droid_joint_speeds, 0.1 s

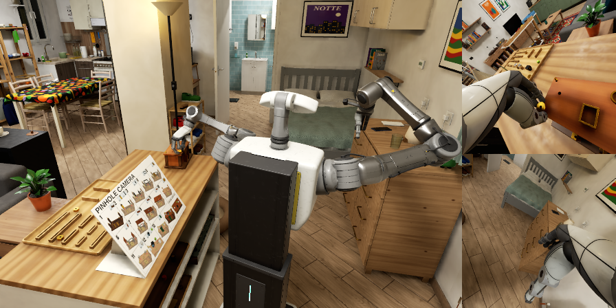R joints 76 71 -30 111 -102 102 -129, 546 -238 327, 0 0 -100, 100 0 0, 104, tips 9 -10 133, 25 112 135, 7 113 135, -11 113 131. L joints 73 19 93 85 -108 -92 69, 355 672 121, 0 -1 -100, 95 -31 0, 19, tips 16 -33 134, 26 -68 136, 6 -68 135, -11 -43 71. Torso joints 696. Base. Camera -877 -261 808, 81 40 -42, 44 -90 0

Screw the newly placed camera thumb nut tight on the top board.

[0.01, -0.01, 0.00, 0.00, 0.00, 0.00, 0.00, 0.00, 0.000, 0.000, 0.000, 0.000, 0.000, 0.000, 0.000, 0.000, 0.000, 0.000, 0.000, 0.000, 0.05, -0.32, -0.05, 0.73, 0.69, 0.86, -1.93, 0.98, 0.001, -0.025, -0.012, -0.003, 0.016, -0.007, 0.000, 0.011, -0.007, 0.000, 0.000, 0.000, 0.000, 0.000, 0.000, 0.00]
